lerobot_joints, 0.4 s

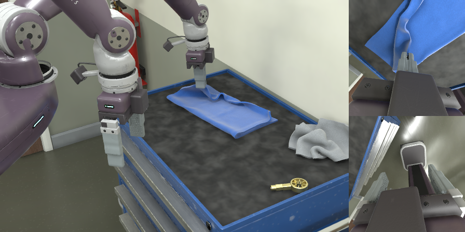R joints -42 29 3 112 0 36 41, 345 64 225, 0 0 -100, 0 -100 0, 94. L joints 59 62 14 60 0 39 -59, 331 648 74, 3 6 -100, 0 -100 -6, 3. Torso joints 930. Camera 685 -619 708, -29 82 -49, 95 30 -6
{"right_j1.pos": -41.5, "right_j2.pos": 29.4, "right_j3.pos": 2.5, "right_j4.pos": 112.2, "right_j5.pos": 0.1, "right_j6.pos": 35.9, "right_j7.pos": 41.5, "right_grip.pos": 100, "left_j1.pos": 59.4, "left_j2.pos": 62.1, "left_j3.pos": 14.2, "left_j4.pos": 60.3, "left_j5.pos": -0.2, "left_j6.pos": 39.2, "left_j7.pos": -59.3, "left_grip.pos": 3, "t1.pos": 930.0}

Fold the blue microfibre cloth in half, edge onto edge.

{"right_j1.pos": -41.5, "right_j2.pos": 29.5, "right_j3.pos": 2.5, "right_j4.pos": 112.1, "right_j5.pos": 0.1, "right_j6.pos": 36.0, "right_j7.pos": 41.4, "right_grip.pos": 100, "left_j1.pos": 62.5, "left_j2.pos": 70.7, "left_j3.pos": 11.0, "left_j4.pos": 49.9, "left_j5.pos": -1.5, "left_j6.pos": 33.9, "left_j7.pos": -58.8, "left_grip.pos": 0, "t1.pos": 930.0}
